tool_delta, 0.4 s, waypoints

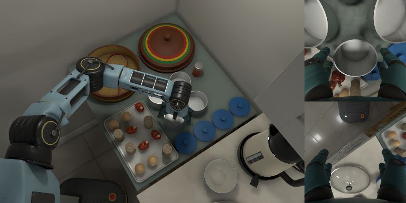R -41 799 -73, 0 100 0, 8 0 100, 112, tips 19 -66 131, 19 66 131, -19 66 131, -19 -66 131. L 94 993 345, 0 100 0, 97 0 -26, 108, tips 19 62 131, 19 -62 131, -19 -62 131, -19 62 131. Base. Camera 1898, 0 93 38, 100 0 0

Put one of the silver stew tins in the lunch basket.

R500500500500500500500 L500500502500500500471t500486500i500517500m500516500r500484500 B500500500
